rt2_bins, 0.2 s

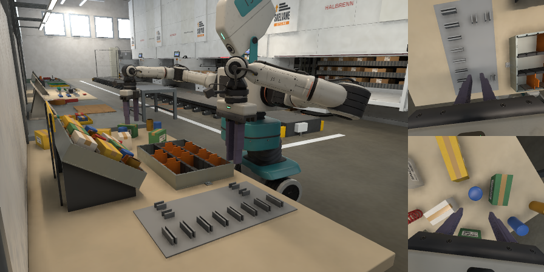R 481 -458 955, 0 0 -100, -67 -74 0, 78. L 337 372 987, 0 0 -100, 12 -99 0, 24. Base. Camera 747 1058 1259, -40 -88 -25, -91 41 1

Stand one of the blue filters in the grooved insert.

0 149 115 132 128 128 104 99 128 128 128 128 128 128 207 128 128 128
